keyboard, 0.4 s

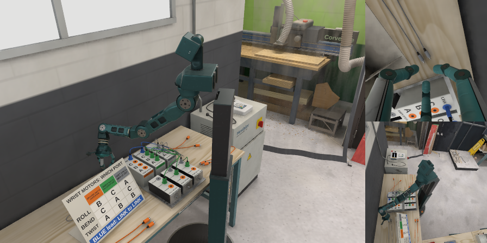R -511 1086 1414, -2 100 -3, 8 3 100, 35, tips 0 -26 153, 22 13 152, -23 13 153. Base. Camera 1252, -1 48 88, 100 2 0

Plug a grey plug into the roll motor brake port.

> f39 x1
